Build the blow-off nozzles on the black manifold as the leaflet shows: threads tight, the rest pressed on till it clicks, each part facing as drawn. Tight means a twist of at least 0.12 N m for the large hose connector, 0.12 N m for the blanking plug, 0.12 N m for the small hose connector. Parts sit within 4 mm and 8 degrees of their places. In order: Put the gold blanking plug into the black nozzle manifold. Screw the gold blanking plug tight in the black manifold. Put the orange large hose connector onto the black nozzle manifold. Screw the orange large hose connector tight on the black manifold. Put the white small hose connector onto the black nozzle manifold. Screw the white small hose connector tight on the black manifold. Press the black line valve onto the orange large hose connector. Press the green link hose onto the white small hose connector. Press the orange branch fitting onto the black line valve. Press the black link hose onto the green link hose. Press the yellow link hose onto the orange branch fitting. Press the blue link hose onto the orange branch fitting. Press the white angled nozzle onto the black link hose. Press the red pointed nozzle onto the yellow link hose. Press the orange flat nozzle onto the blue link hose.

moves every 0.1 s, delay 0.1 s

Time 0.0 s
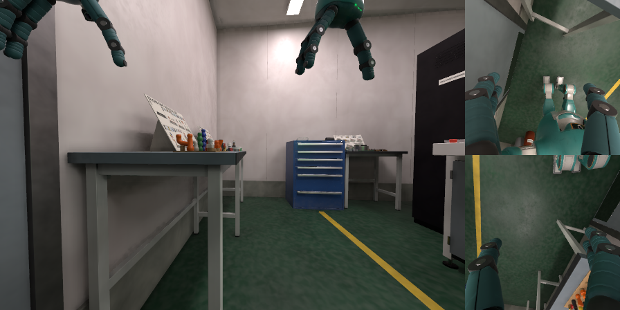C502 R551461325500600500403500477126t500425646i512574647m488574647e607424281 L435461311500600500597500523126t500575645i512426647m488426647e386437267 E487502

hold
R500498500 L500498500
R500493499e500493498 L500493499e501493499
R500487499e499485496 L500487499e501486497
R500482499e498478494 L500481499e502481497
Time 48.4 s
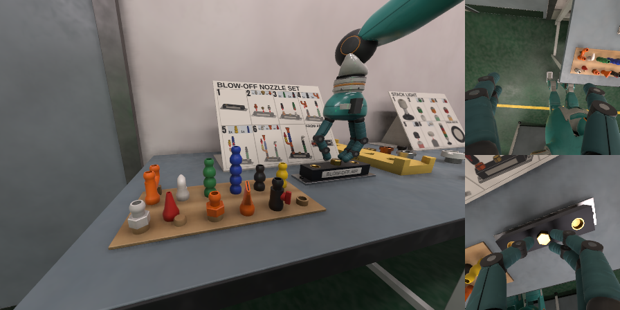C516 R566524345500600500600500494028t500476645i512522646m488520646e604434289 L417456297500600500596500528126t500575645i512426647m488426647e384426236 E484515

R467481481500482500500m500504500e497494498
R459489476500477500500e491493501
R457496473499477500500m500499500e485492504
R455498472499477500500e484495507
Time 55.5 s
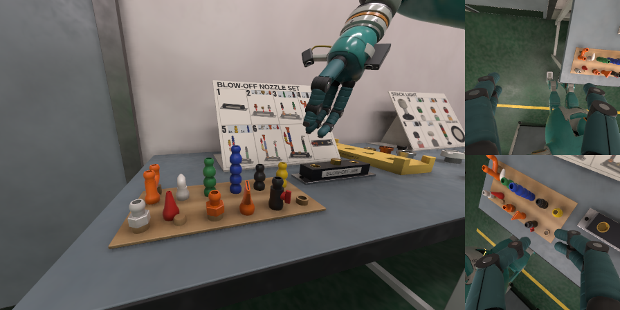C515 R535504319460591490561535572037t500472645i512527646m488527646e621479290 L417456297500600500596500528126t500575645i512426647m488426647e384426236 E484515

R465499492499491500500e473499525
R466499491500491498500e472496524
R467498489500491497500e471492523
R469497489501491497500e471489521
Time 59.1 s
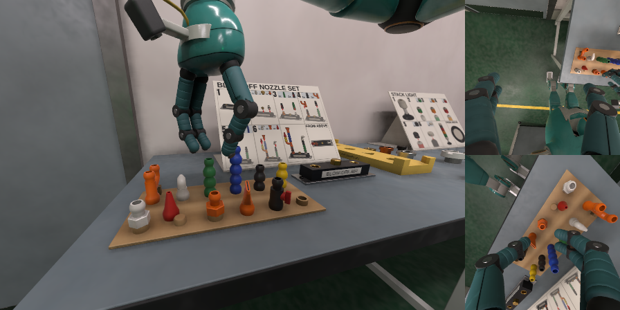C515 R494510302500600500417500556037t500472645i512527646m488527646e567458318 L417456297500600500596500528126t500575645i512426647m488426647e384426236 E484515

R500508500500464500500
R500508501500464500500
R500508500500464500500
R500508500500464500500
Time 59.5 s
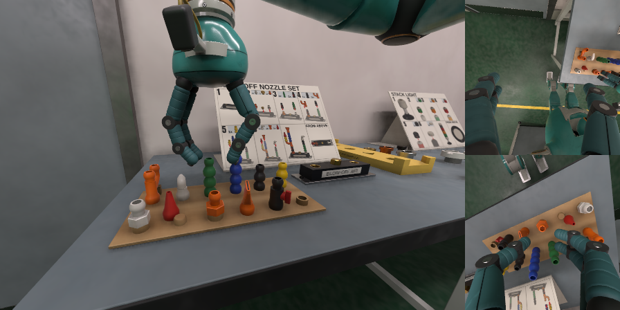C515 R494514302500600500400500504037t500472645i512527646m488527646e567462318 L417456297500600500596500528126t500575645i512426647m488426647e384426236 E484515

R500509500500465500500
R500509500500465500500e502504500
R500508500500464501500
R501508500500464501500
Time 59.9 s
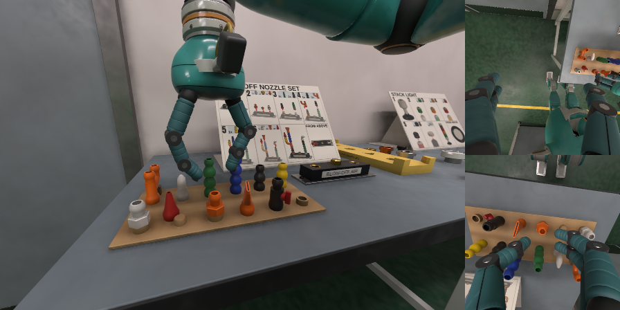C515 R494518302500600500412500452037t500472645i512527646m488527646e567466318 L417456297500600500596500528126t500575645i512426647m488426647e384426236 E484515

R500509499500465500500
R499507499501466500500
R500507500501470500500
R501506500500475500500
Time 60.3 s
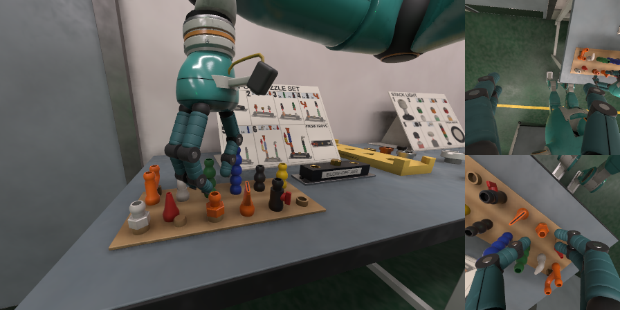C515 R494521301500600500448500414037t500472645i512527646m488527646e567468318 L417456297500600500596500528126t500575645i512426647m488426647e384426236 E484515

R500505500500481500500
R500503500500487500500
R500502500500494500500
R500501500500498500500
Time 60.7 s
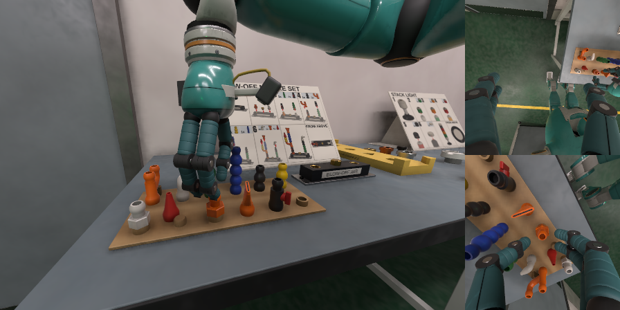C515 R494523301500600500472500404037t500472645i512527646m488527646e567470318 L417456297500600500596500528126t500575645i512426647m488426647e384426236 E484515

hold
hold
R500507501
R500514501
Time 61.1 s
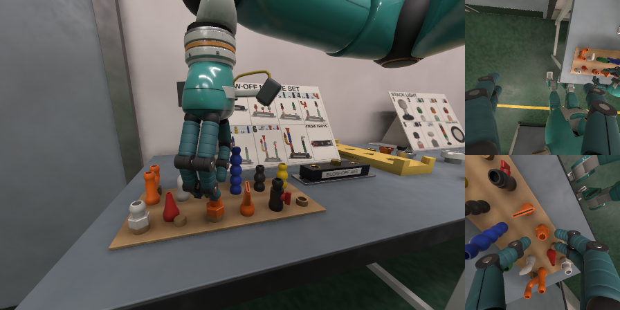C515 R494524301500600500472500404037t500472645i512527646m488527646e567470318 L417456297500600500596500528126t500575645i512426647m488426647e384426236 E484515

R500516501500499500500
R500515501
R500513501
R499509501
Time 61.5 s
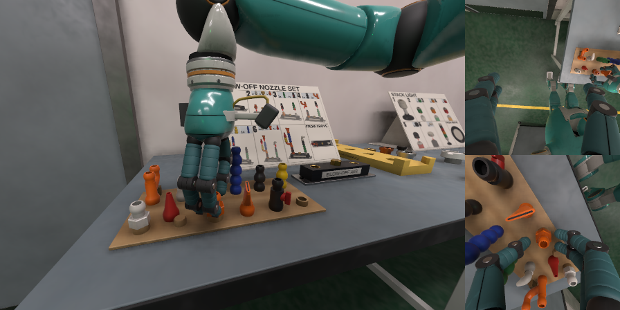C515 R494531302500600500473500404037t500472645i512527646m488527646e567474318 L417456297500600500596500528126t500575645i512426647m488426647e384426236 E484515

R499504500
hold
hold
R501500499t500503500i500496500m500496500
R502500498t500504500
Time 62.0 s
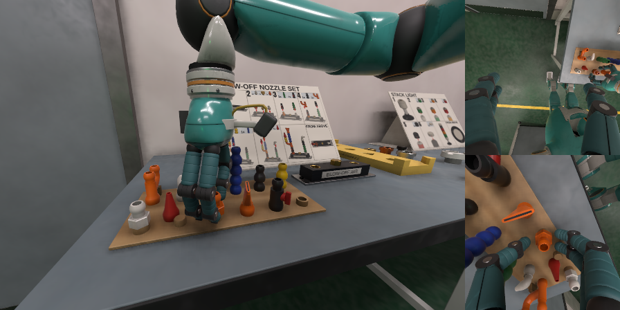C515 R494532302500600500473500404037t500472645i512527646m488527646e567476318 L417456297500600500596500528126t500575645i512426647m488426647e384426236 E484515

Rt500504500i500496500m500496500
Rt500504500i500496500m500496500
Rt500504500i500496500m500496500
Rt500504500i500496500m500496500
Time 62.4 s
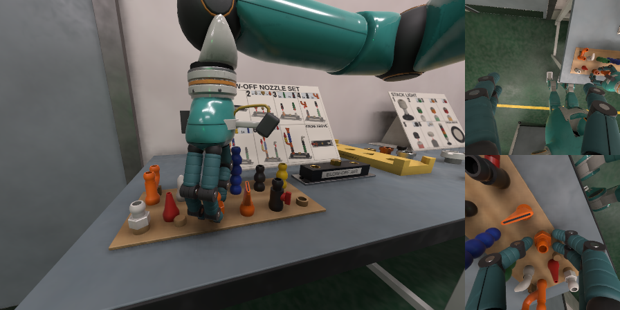C515 R494532301500600500473500404029t500476645i512522646m488523646e568476318 L417456297500600500596500528126t500575645i512426647m488426647e384426236 E484515

Rt500504500i500496500m500496500
Rt500504500i500496500m500496500
Rt500499500i500496500m500501500
R500498500t500504499i500497499m500497499
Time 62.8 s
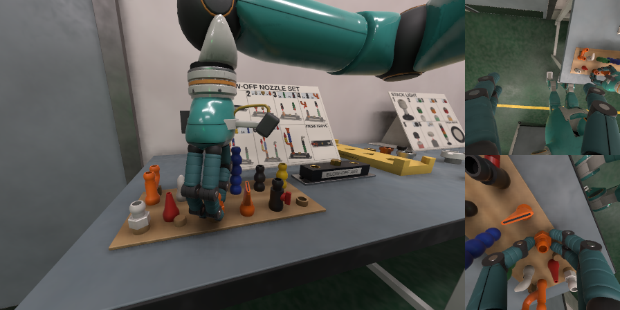C515 R494532302500600500473500404022t500480646i512518647m488520647e568476318 L417456297500600500596500528126t500575645i512426647m488426647e384426236 E484515

R500488500t500514494i500491496m500489496e499489501
R502476502500501500500t500523490i500485494m500483494
R512468508500506500500t500518493i500488496m500486496
R523466516500513500500m500486495
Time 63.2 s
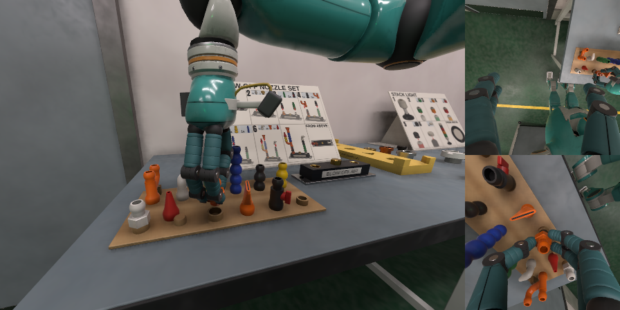C515 R495525302500600500471500404018t500483644i512516646m488519646e568471318 L417456297500600500596500528126t500575645i512426647m488426647e384426236 E484515

R534477523499518500500t500515494m500485495
R541488528499520501500
R544495530500521501500
R544496529500521501500
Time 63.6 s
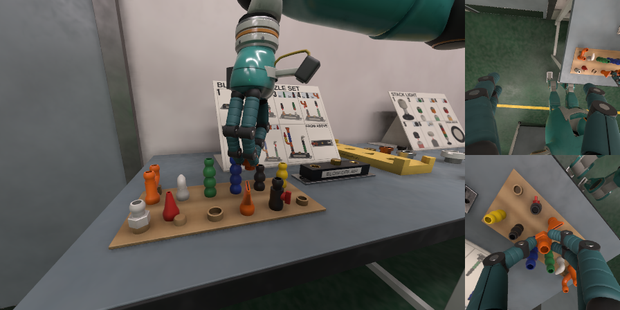C515 R511516313498600499446499416018t500483644i512516646m488519647e584465315 L417456297500600500596500528126t500575645i512426647m488426647e384426236 E484515

R544496529499522501500
R544496530499522500500e536490479
R543496530499521500500e529488480
R543496530499521500500
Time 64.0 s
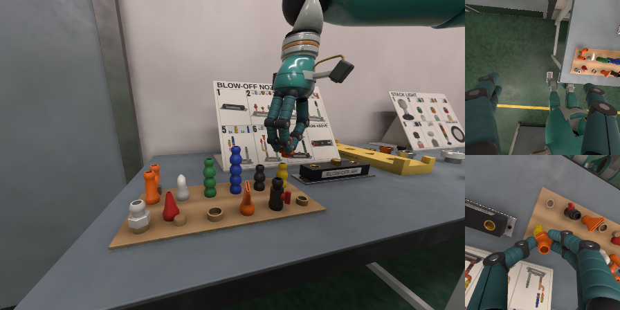C515 R530514326497600499422497438018t500483644i512516646m488519647e602462306 L417456297500600500596500528126t500575645i512426647m488426647e384426236 E484515

R543496529499521500500
R542498528500520500500
R533510523500518500500
R522521515500514500500
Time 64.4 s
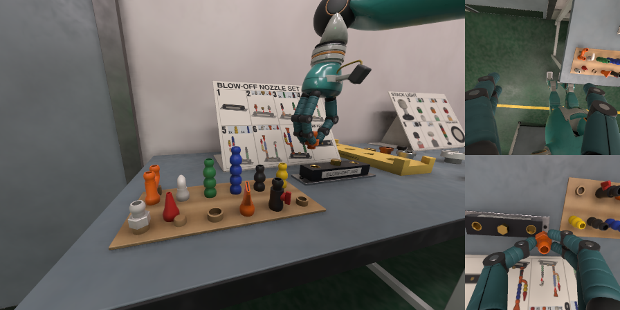C515 R549514339496600499406496465018t500483644i512516646m488519647e612459298 L417456297500600500596500528126t500575645i512426647m488426647e384426236 E484515

R511522507500508500500
R503517501
R500510499
hold
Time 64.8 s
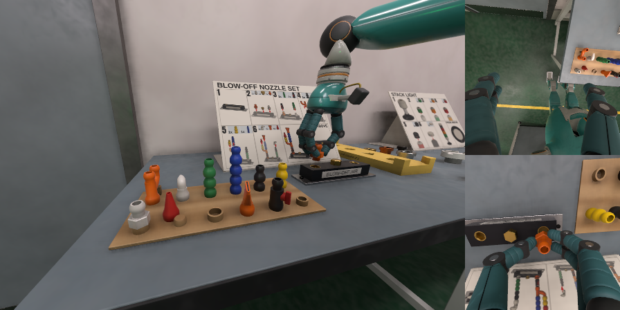C515 R553522342495600499403495475018t500483644i512516646m488519647e615461296 L417456297500600500596500528126t500575645i512426647m488426647e384426236 E484515

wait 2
R499501500
R499502499501500500500
R499504498
R500505498501500501500
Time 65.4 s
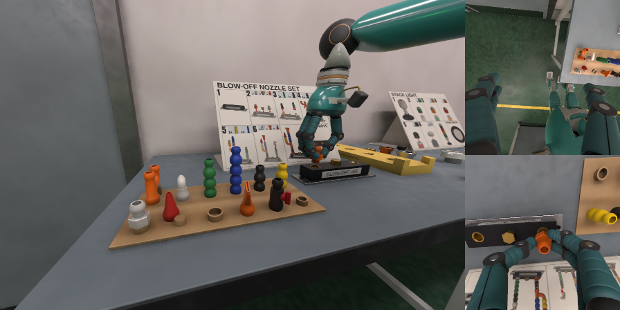C515 R553523341496600500403496475018t500483644i512516646m488519647e615462296 L417456297500600500596500528126t500575645i512426647m488426647e384426236 E484515

R500505499501500501500m500484494
R500504499501500500500
R500505500
R500505501
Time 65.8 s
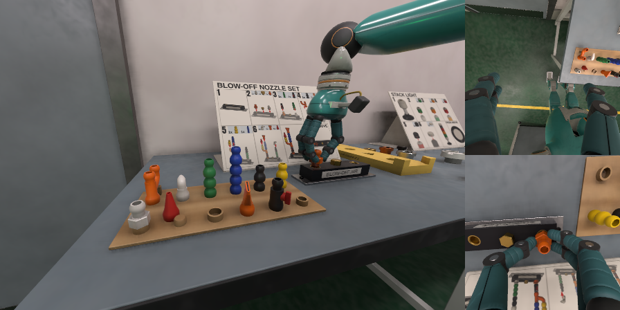C515 R552525341495600501403495475018t500483644i512516646m488519646e615462296 L417456297500600500596500528126t500575645i512426647m488426647e384426236 E484515

R500504500
R500503500
R500505501t500517493i500488495m500482493
R500506501t500519491i500486494m500480492
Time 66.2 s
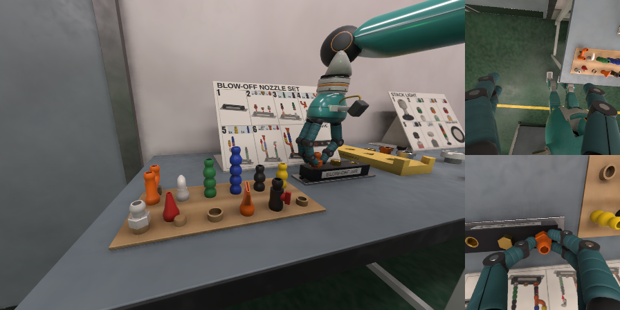C515 R553527341495600501403495475018t500483644i512516646m488519646e615463296 L417456297500600500596500528126t500575645i512426647m488426647e384426236 E484515

R500500500t500522490i500484494m500479491
Ri500485494
hold
hold
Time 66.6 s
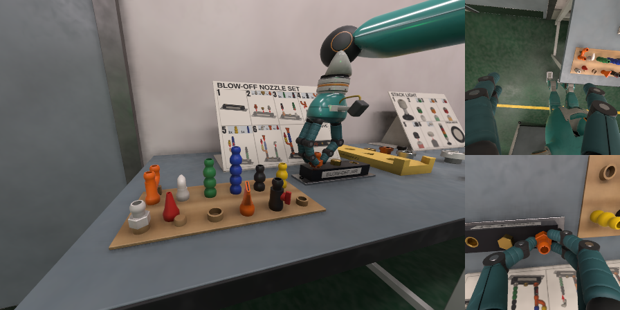C515 R553527341495600501403495475017t500483644i512515645m488519646e615463296 L417456297500600500596500528126t500575645i512426647m488426647e384426236 E484515

hold
hold
R499501501500508500500
R499502501500518500500
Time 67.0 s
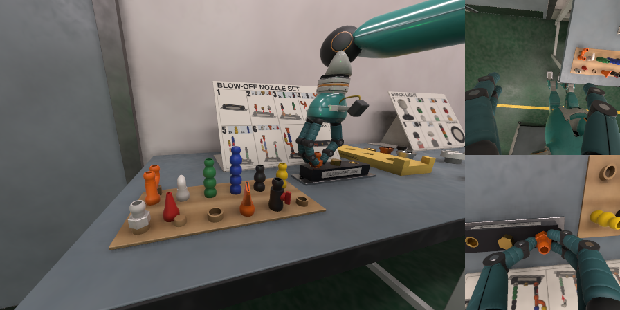C515 R553527341495600501403495476017t500483644i512515645m488519646e615463296 L417456297500600500596500528126t500575645i512426647m488426647e384426236 E484515

R499501501500533500500
R499501501500546500500
R499501501500552500500
R499501501500553500500
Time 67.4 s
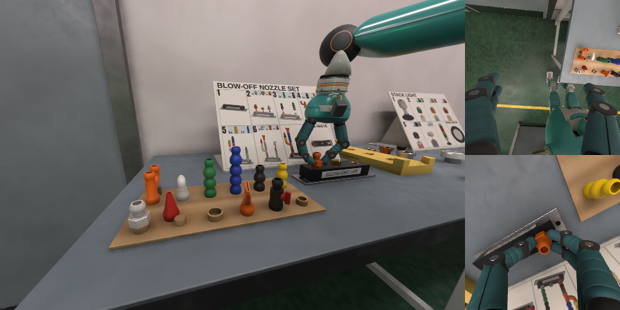C515 R552527341497600503405496531017t500483644i512515645m488519646e615463296 L417456297500600500596500528126t500575645i512426647m488426647e384426236 E484515

R499501502501553500500e499497501
R500501502501553500500
R500501502500553500500
R501502502500553500500
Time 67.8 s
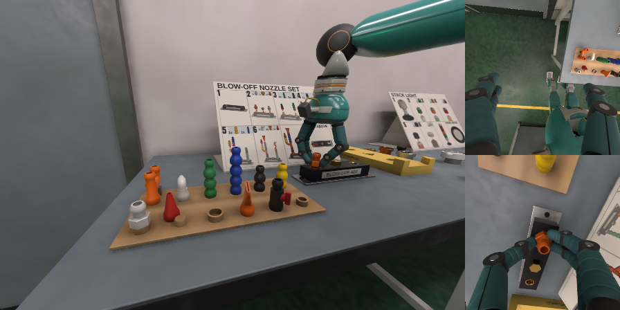C515 R552527341500600505455496589017t500483644i512515645m488519646e614463297 L417456297500600500596500528126t500575645i512426647m488426647e384426236 E484515

R501502502501554500500
R502501502501554500500
R502501502500553500500e497500503
R502501502500553500500
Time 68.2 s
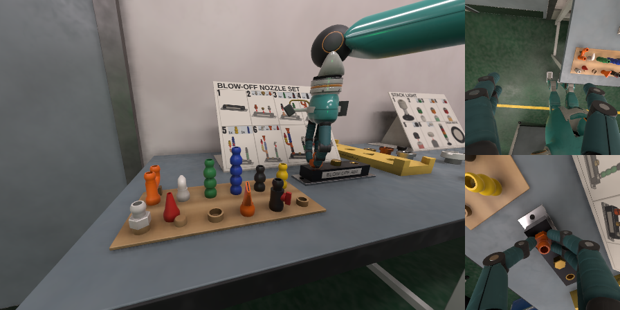C515 R552527341503600504533495594017t500483644i512515645m488519646e613464298 L417456297500600500596500528126t500575645i512426647m488426647e384426236 E484515

R503501501500554500500
R503501501500554499500e496499503
R503501500500553499500
R503501500500553500500
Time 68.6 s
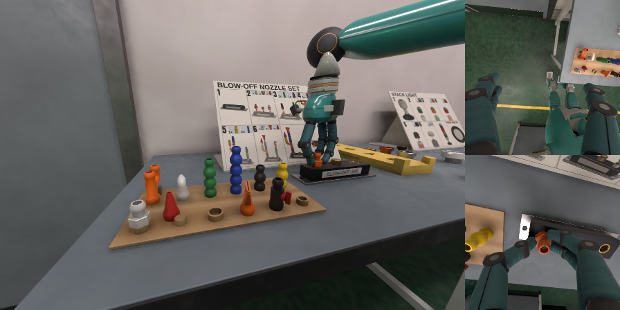C515 R552527341505600500591495542017t500483644i512515645m488519646e611464300 L417456297500600500596500528126t500575645i512426647m488426647e384426236 E484515

R503501499500554500500
R502501499499550499500
R502501499499531499500
R502501498
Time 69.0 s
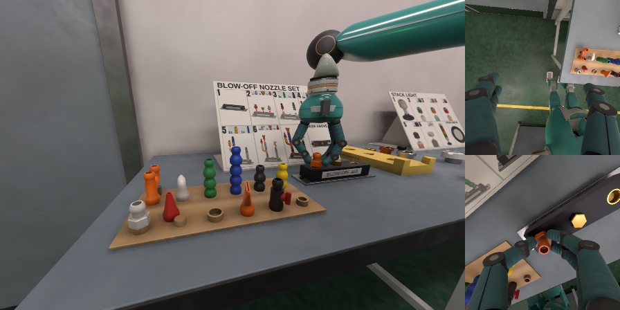C516 R552527342503600496595496470017t500483644i512515645m488519646e611464300 L417456297500600500596500528126t500575645i512426647m488426647e384426236 E484515

R502501498500502500500
hold
hold
R500500500500500500500
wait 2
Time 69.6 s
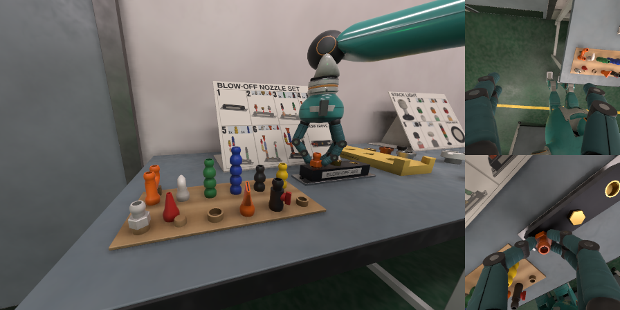C515 R552527342503600497594496466017t500483644i512515645m488519646e611464300 L417456297500600500596500528126t500575645i512426647m488426647e384426236 E484515

hold
R501501499500498499500t500519492i500488496m500481493
R501501498500496499500t500508497i500495498m500492497
R501500498501495501500t500499500i500501500m500501500
R501500498503493503500t500498500i500502500m500502500
